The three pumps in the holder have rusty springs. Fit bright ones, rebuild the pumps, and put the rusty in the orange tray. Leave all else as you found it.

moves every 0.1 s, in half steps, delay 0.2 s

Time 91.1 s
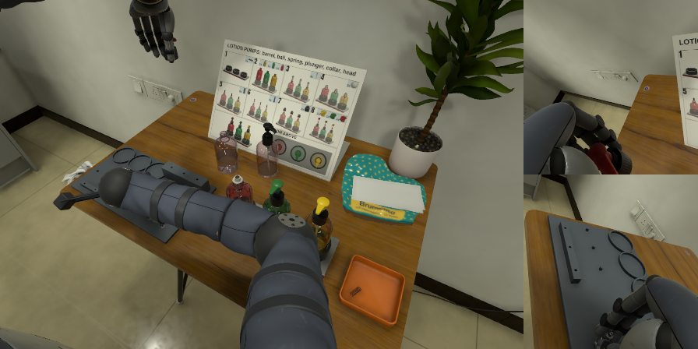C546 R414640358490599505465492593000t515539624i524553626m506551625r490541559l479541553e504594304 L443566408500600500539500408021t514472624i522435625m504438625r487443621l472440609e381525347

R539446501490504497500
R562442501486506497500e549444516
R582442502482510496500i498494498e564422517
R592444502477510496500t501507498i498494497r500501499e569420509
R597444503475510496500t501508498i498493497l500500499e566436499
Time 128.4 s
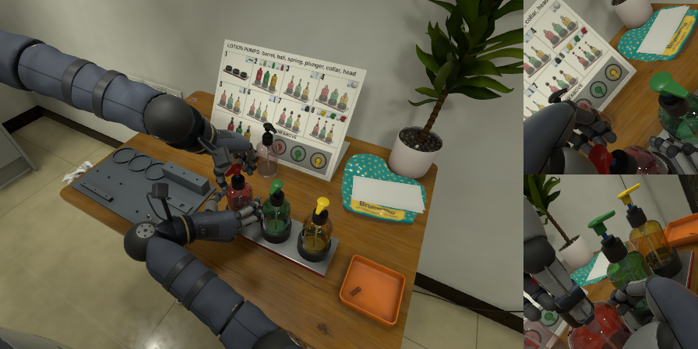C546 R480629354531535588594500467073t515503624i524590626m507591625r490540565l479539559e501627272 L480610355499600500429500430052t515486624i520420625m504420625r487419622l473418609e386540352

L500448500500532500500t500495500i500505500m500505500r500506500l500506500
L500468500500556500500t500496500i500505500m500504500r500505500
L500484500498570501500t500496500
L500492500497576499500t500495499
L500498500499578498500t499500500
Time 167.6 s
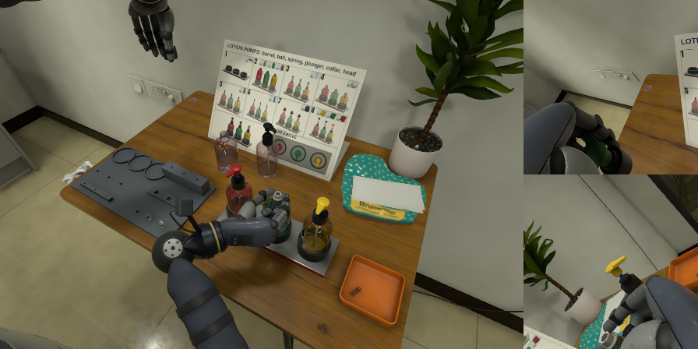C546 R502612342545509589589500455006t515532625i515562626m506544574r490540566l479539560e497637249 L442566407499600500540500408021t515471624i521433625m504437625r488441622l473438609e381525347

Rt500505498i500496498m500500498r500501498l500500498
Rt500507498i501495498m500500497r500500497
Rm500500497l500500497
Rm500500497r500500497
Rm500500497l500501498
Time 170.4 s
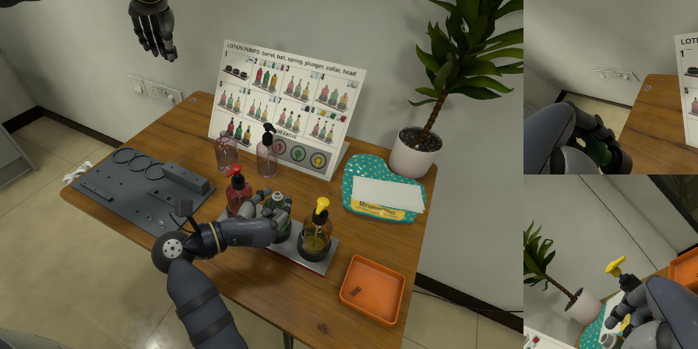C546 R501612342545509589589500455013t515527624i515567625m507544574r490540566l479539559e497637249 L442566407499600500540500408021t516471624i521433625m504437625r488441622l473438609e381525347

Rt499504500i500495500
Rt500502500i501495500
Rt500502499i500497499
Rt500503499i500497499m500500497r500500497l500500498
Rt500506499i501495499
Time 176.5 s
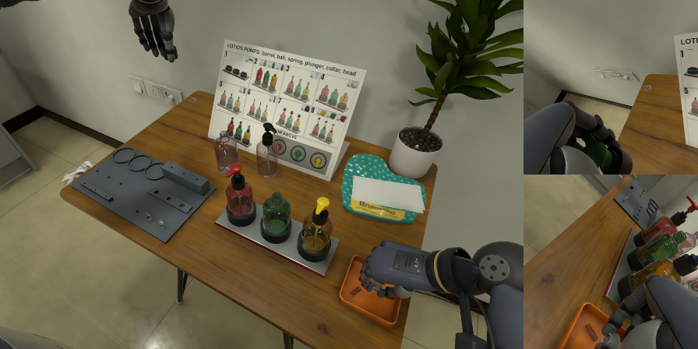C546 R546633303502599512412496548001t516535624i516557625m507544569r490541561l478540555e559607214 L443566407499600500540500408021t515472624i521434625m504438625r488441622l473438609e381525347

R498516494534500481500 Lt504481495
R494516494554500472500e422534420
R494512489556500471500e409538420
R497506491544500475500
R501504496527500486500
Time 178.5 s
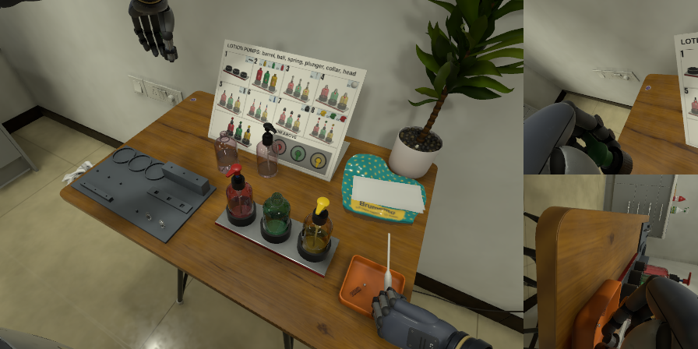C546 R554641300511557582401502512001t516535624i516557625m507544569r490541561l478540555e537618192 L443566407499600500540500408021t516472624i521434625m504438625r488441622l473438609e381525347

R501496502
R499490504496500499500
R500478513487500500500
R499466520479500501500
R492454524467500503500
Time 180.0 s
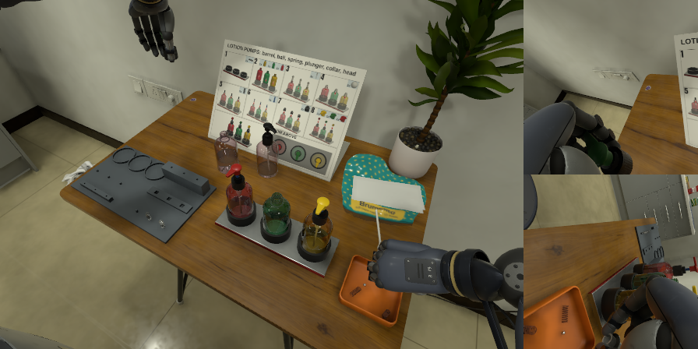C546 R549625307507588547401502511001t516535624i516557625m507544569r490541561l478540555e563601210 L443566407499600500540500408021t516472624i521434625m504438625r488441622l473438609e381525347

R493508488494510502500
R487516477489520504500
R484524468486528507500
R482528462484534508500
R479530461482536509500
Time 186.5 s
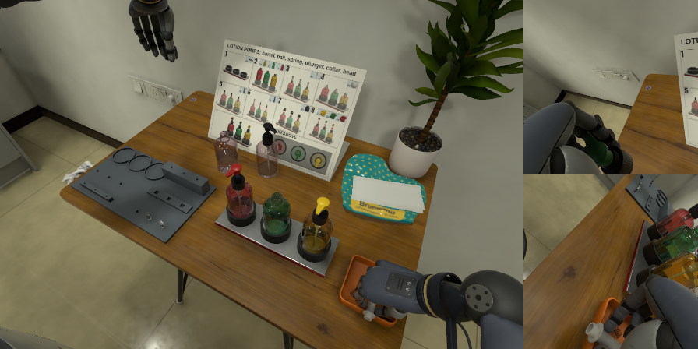C546 R546640298506599511414500551007t516531624i516563626m506544571r490540563l479539557e561602206 L443566407499600500540500408021t517472624i521434625m505438625r488441622l473438609e381525347

R500502500i499500500m500500502r500500502
Rt500504500i500495500l500500502
Rt500505500
Ri501494500 Lt501481494m500503499
Rt500504500i501496500
Rt500503499i501495498l501500499
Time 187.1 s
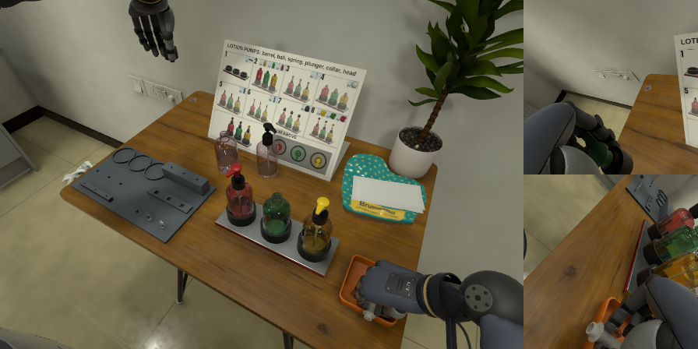C546 R546640298506599511414500551003t515534624i516560626m507544574r490540566l478539560e561602206 L443566407499600500540500408021t517472624i521434625m505438625r488441622l473438609e381525347

Rt500504498i500494497m500500497r500501498l501500497
Rt500507498i500493498r500500497
Rm500500497r500500497
Ri501494499m500500497r500500497l500500498
hold
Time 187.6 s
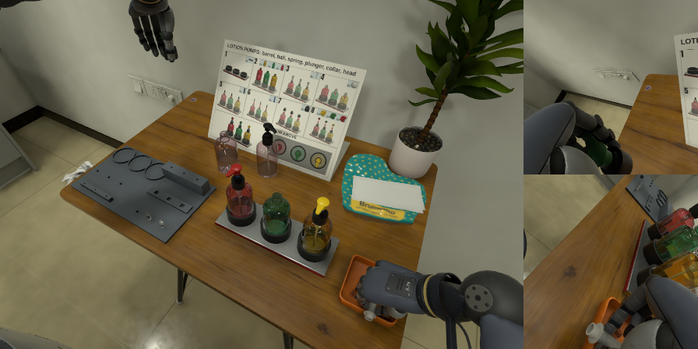C546 R546640298506599511414500551002t515535624i516558626m507544571r490540564l479539557e561602206 L443566407499600500540500408021t516472624i521434625m505437626r488441622l473438609e381525347

hold
Rm500500498r500501499l500501499e506488498
Re523460494
Re538434493
R500500500e541426496
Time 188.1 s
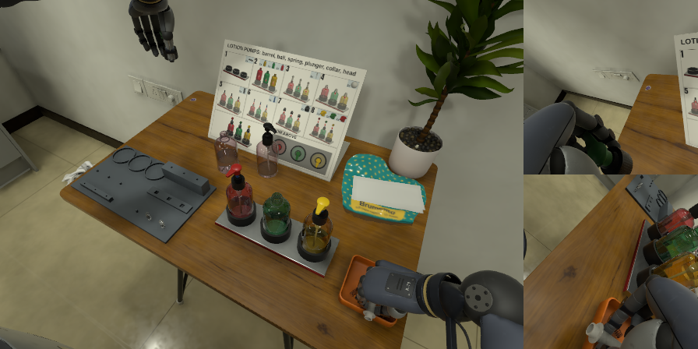C546 R546640298506599511414500551001t515535625i516558626m507544568r490541561l479540555e561602206 L443566407499600500540500408021t516472624i521434625m505437626r488441622l473438609e381525347

Re536428500
Re530432502
Re524440508
Re521446510
Re516452509
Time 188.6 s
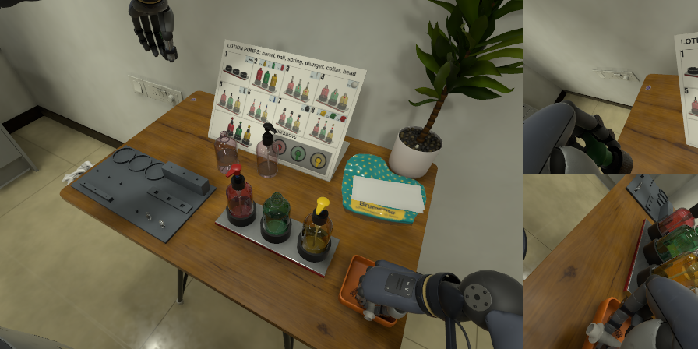C546 R546640298507599511414500551001t515535625i516558626m507544568r490541561l479540555e571584206 L443566407499600500540500408021t516472624i521434625m505437626r488441622l473438609e381525347

Rt502506498e512460510
Re510468509
Re507474508
Re507476506
hold
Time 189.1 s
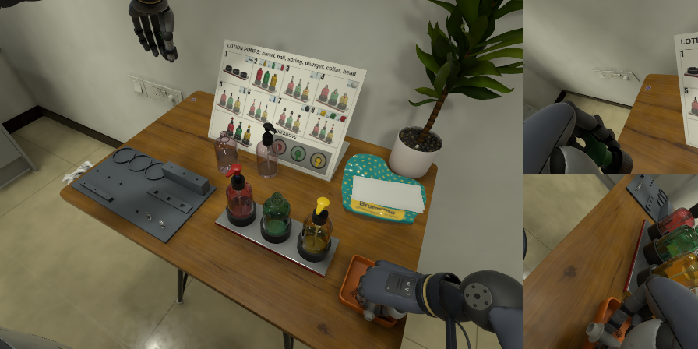C546 R546640298506599511414500551001t516535624i516558626m507544568r490541561l479540555e575572208 L443566407499600500540500408021t516472624i521434625m505437626r488441622l473438609e381525347

Re504484505
hold
Re505480507
hold
Re504484505
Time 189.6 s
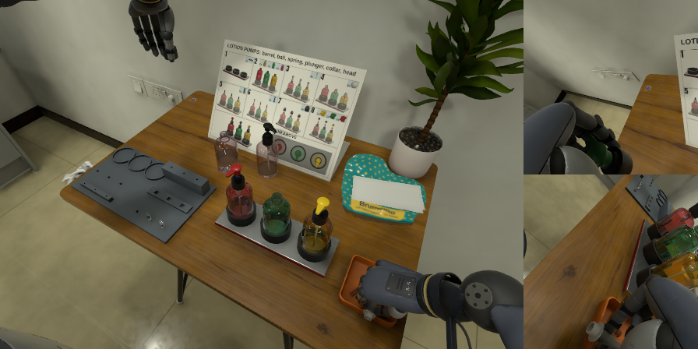C546 R546640298506599511414500551001t516535624i516558626m507544567r490541561l479540555e576567209 L443566407499600500540500408021t516472624i521434625m505437626r488441622l473438609e381525347

hold
hold
Re504490505
hold
R500496500
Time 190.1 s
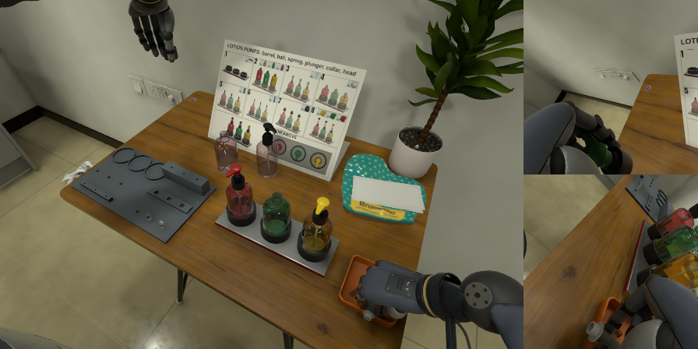C546 R546640298506599511414500551001t516535624i516558626m507544567r490541561l479540555e577564211 L443566407499600500540500408021t516472624i521434625m505437626r488441622l473438609e381525347

R497496499
R500486500
R501476502
R505466513502506506500
R513462529504514511500
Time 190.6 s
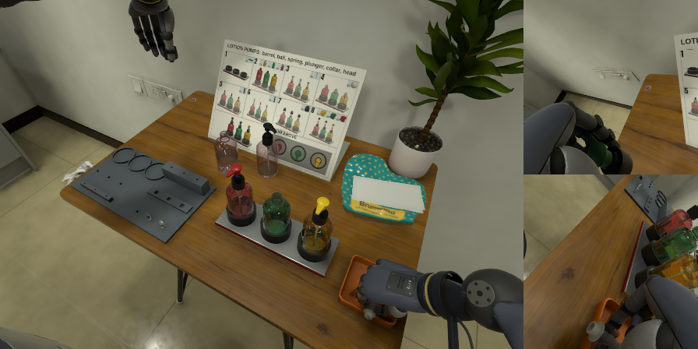C546 R546638298506599511414500551001t516535624i516558626m507544567r490541561l479540555e577562211 L443566407499600500540500408021t516472624i521434625m505437626r488441622l473438609e381525347

R527462550509524520500
R537462572513532529500e505504519
R541462583514538533500e506506528
R540460587517540534500
R529458579517542534500
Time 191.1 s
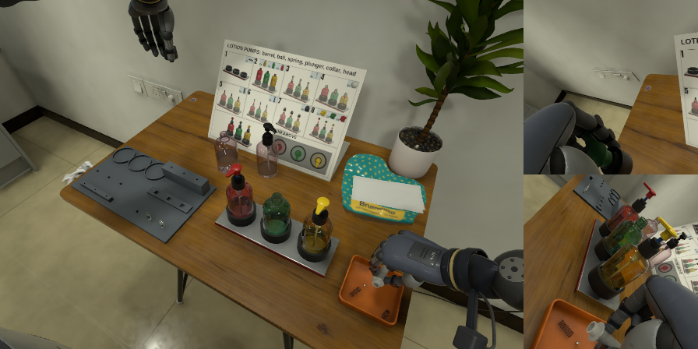C546 R551628311492598518427481566001t516535624i516558626m507544567r490541561l479540555e577562212 L443566407499600500540500408021t516472624i521434625m505437626r488441622l473438609e381525347

R510454569517542536500t500506499i501493498
R490452559517542536500
R471450549516542537500
R460448542517544536500
R455446540517544536500
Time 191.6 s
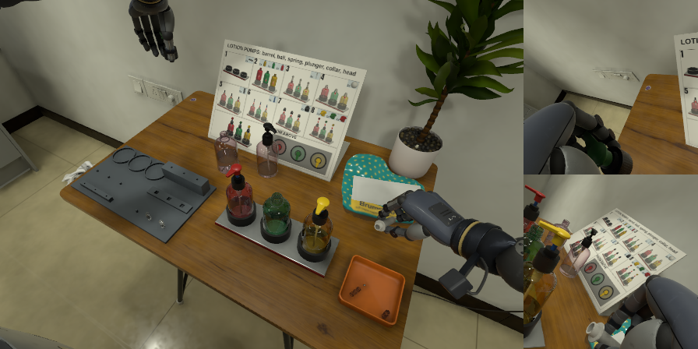C546 R554616331472587540467452582002t516534625i516558626m507544567r490541561l479540555e578564217 L443566407499600500540500408021t516472624i521434625m505437626r488441622l473438609e381525347

R455446540517542536500
R455448540518542538500
R455450540516544539500
R454448542516544537500
R454446542517544536500
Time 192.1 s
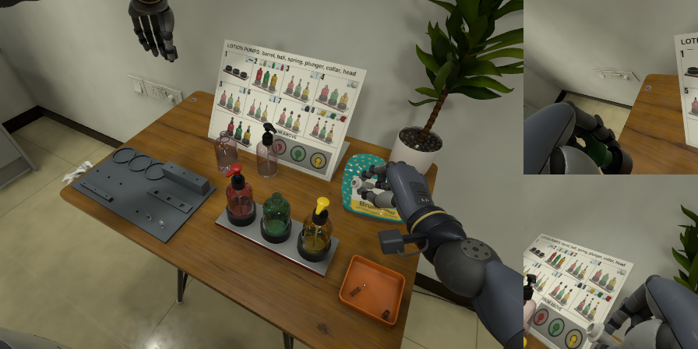C546 R542601343465568565519438576002t516534625i516558626m507544567r490541561l479540555e577570217 L443566407499600500540500408021t516472624i521434625m505437626r488441622l473438609e381525347

R454448542517544536500
R454448542517544536500
R452446543517544536500
R450448544517544536500
R450446544517544536500
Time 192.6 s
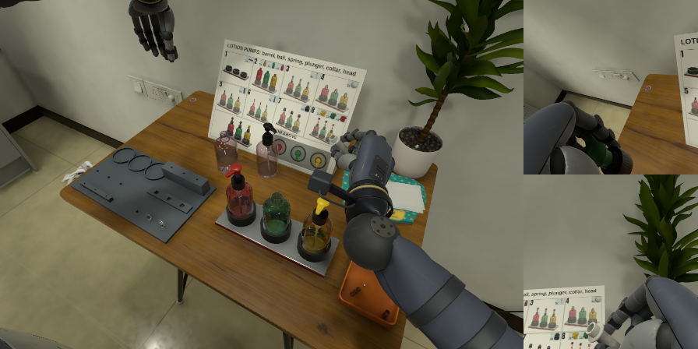C546 R530586355476546586566443549002t516534625i516558626m507544567r490541561l479540555e573587234 L443566407499600500540500408021t516472624i521434625m505437626r488441622l473438609e381525347

R448452534516544539500
R447466513516544537500
R443484485517544536500e376568586
R439502454517544536500e352586550
R439518433517544536500e346584522
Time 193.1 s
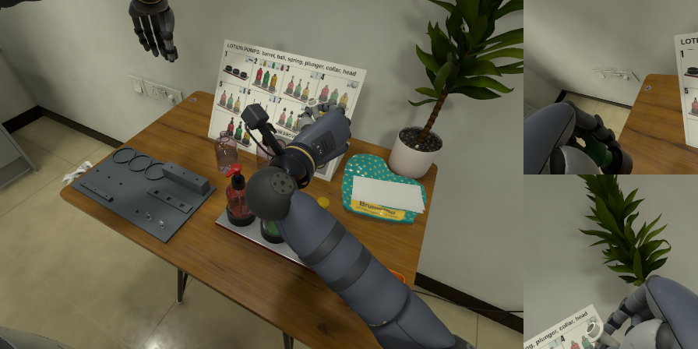C546 R518574362500528596594467510002t516534625i516558626m507544567r490541561l479540555e552606266 L443566407499600500540500408021t516472624i521434625m505437626r488441622l473438609e381525347

R438524425517544534500e349568506
R446528433515538531500e362554491
R458530449511530524500e393538481
R474528469507522512500e434522482
R488522485504512505500e463514481
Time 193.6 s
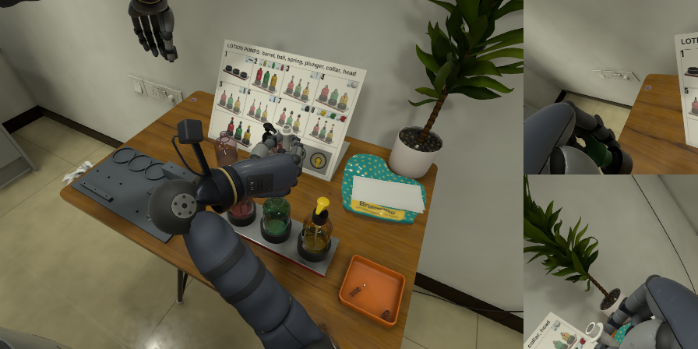C546 R504580345528519594596500472002t516534625i516558626m507544567r490541561l479540555e514625272 L442566407499600500540500408021t516472624i521434625m505437626r488441622l473438609e381525347

R497514497e484510485
R500506500e494506494
Re499502498
hold
hold
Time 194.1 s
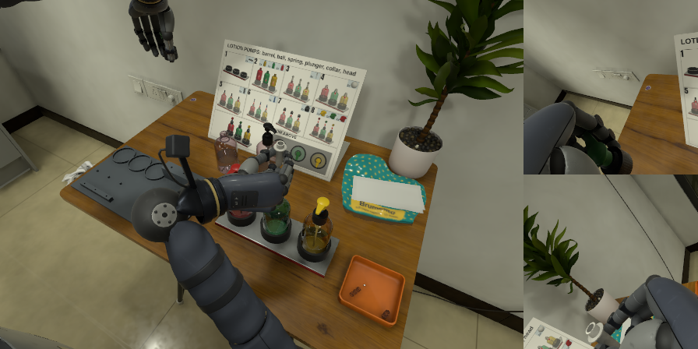C546 R502584342534518592593504465002t516534625i516558626m507544567r490541561l479540555e504629268 L443566407499600500540500408021t516472624i521434625m505437626r488441622l473438609e381525347

hold
R497500499499500498500
hold
R497504499497500497500
R499510498495502498500
R500518500
R500526500499502498500
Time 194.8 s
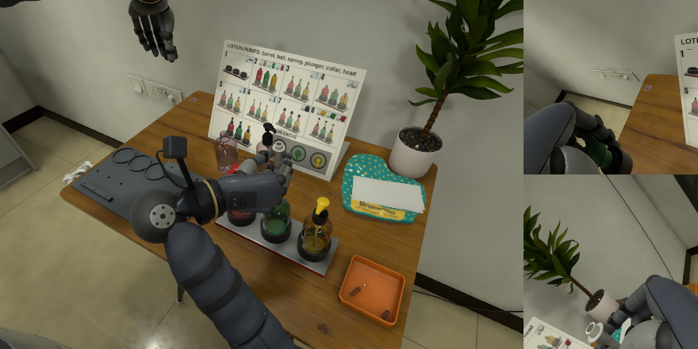C546 R501585342535519592593502464002t516534625i516558626m507544567r490541561l479540555e504629267 L443566407499600500540500408021t516472624i521434625m505437626r488441622l473438609e381525347

R500540500499504498500e491516469
R499552498500504500500e478520457
R497560499500506500500
R497566499500506500500
R500562500500506500500
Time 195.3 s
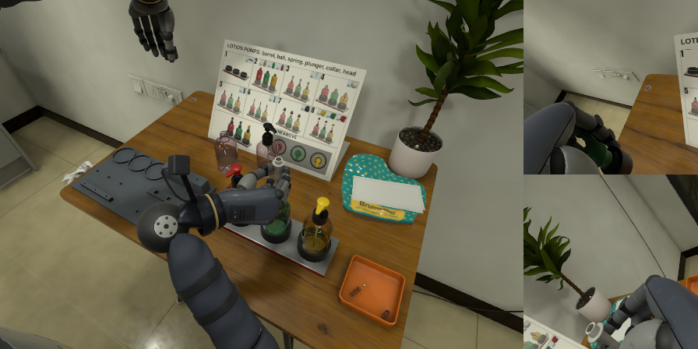C546 R501595342538519591592501461002t516534625i516558626m507544567r490541561l479540555e502632261 L443566407499600500540500408021t516472624i521434625m505437626r488441622l473438609e381525347

R500552500500506500500
R500542500
R500534500500502500500
R500524500
R500514500498502501500
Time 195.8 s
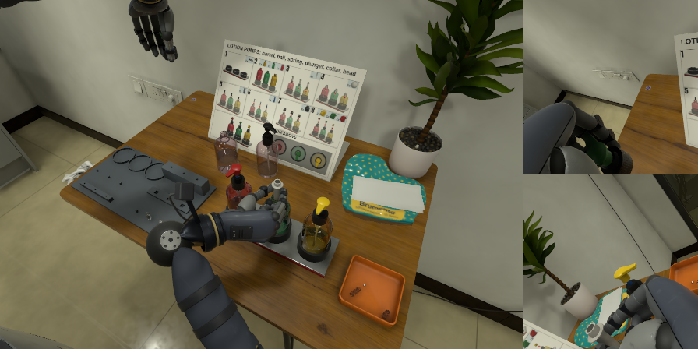C546 R501609342542519589590500457002t516534625i516558626m507544567r490541561l479540555e501635254 L443566407499600500540500408021t516472624i521434625m505437626r488441622l473438609e381525347

R500506500
hold
R499500498
hold
R500500500
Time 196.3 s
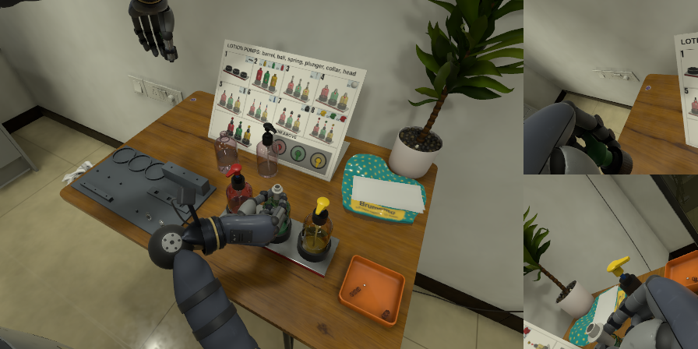C546 R501612342543520588590500456002t516534625i516558626m507544567r490541561l479540555e500635253 L443566407499600500540500408021t516472624i521434625m505437626r488441622l473438609e381525347

hold
Rt500503499i500497499
Rt499500500i500499500
Rt500498500i500502500
Rt500497500i500503500
Rt500496500i500504500
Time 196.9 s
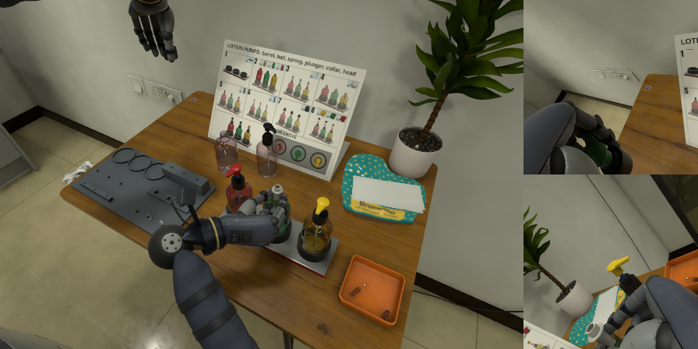C546 R501612342543520588590500456003t516534625i516559626m507544567r490541561l479540555e500635253 L443566407499600500540500408021t516472624i521434625m505437626r488441622l473438609e381525347

Rt500493500i499508500m500500502r500500501l500500501
Rt500491499i499510499r500500502l500499502
Rt500494499m500501503l500498503
Rm500500502r500500502
Ri500501500m500500502r500500502l500500502
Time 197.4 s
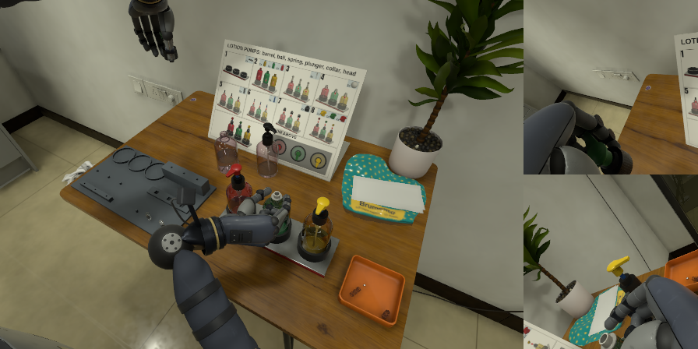C546 R501612342543520588590500456016t516525625i515568625m507544569r491541562l478540556e500635253 L443566407499600500540500408021t516472624i521434625m505437626r488441622l473438609e381525347

Rm499500502
Rm499500502r499500502l501500502
hold
Rm500500502
hold
R499496498m500500501
R499490496
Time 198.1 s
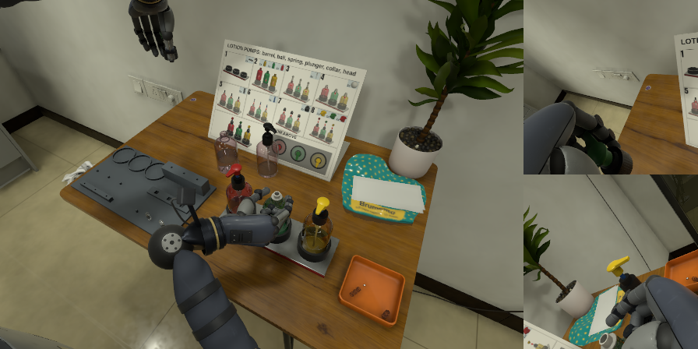C546 R501612342543520588590500456019t515523624i515571625m506544573r490541565l479539560e500635253 L443566407499600500540500408021t516472624i521434625m505437626r488441622l473438609e381525347

R501478496502500499500e505496509
R503462497503498497500e511494513
R517448505506496493500t500499500i500501500e523494515
R535438515510492488500e542492517
R554430525512488481500e566488516
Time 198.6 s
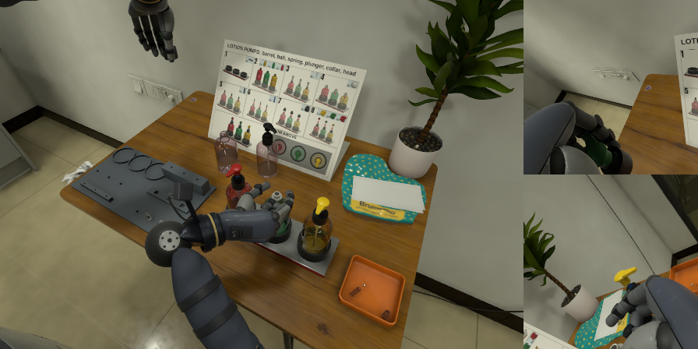C546 R502606341542518589590500457019t515523624i515571625m506544574r490541565l479539560e501635254 L443566407499600500540500408021t516472624i521434625m505437626r488441622l473438609e381525347

R567426531515484477500e581482513
R570424534518484474500e591476509
R571422536518484474500e594468506
R568420535517480470500
R563420532514476463500
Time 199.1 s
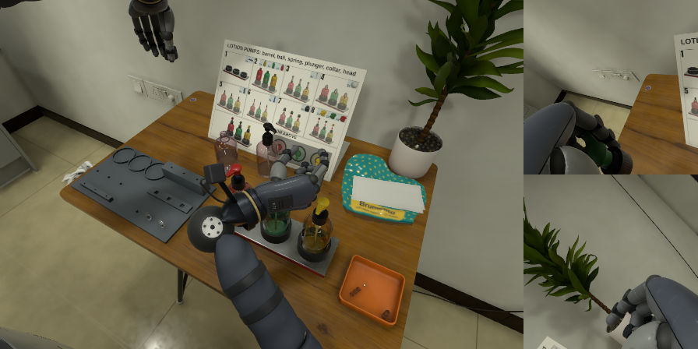C546 R517586349533498595594487467021t515522624i515572625m506544574r490541566l479539560e519631258 L443566407499600500540500408021t516472624i521434625m505437626r488441622l473438609e381525347

R557424528511472455500
R550428526509468448500
R539442520504466445500
R526462514497466444500
R514482510490466444500
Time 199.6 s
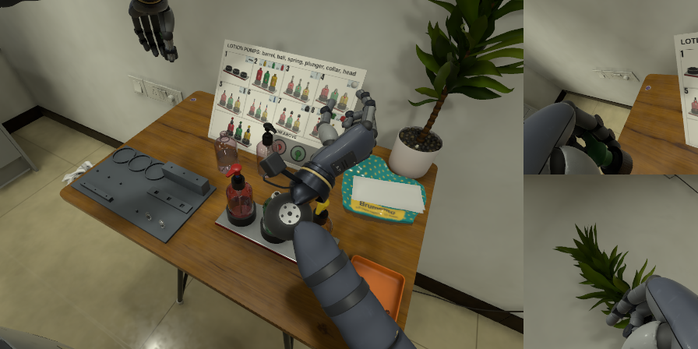C546 R531565358504481598587453487021t515522624i515572625m506544574r490541566l479539560e547617254 L443566407499600500540500408021t516472624i521434625m505437626r488441622l473438609e381525347

R507500506486466443500e576418445
R504522499479468444500
R503546490472472446500
R501564485466474448500
R501576480463476450500
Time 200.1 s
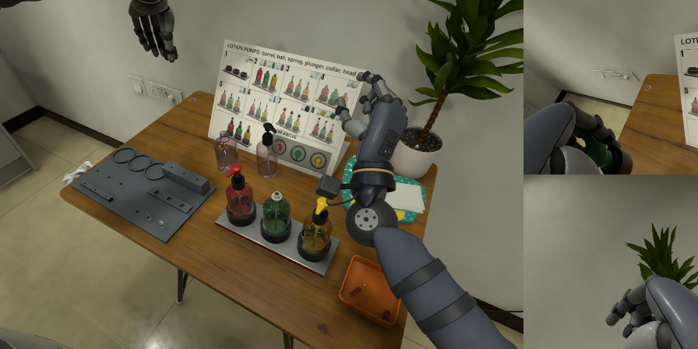C546 R533564359469501595552417518021t515522624i515572625m506544574r490541566l479539560e568597240 L443566407499600500540500408021t516472624i521434625m505437626r488441622l473438609e381525347

R507582474460478455500
R514586467458482460500
R517588460458486462500
R518590455457490465500
R519590453456492467500e505474466
